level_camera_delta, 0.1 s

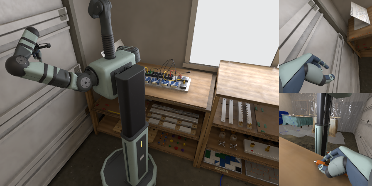R -117 975 1440, 64 74 -21, -32 0 -95, 0, tips 15 31 103, 15 50 104, 6 36 55, -8 34 50. L -636 494 1048, 0 100 0, 49 0 -87, 11, tips 13 -23 105, 13 -56 105, 5 -36 62, -8 -34 55. Base. Camera 996, -2 58 81, 100 3 0

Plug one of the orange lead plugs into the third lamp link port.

R501501500500500500500t499513495i501484493m500500499r500500499 L500500500500500500499t500501499i500500500m500500500r500500499 B500500500
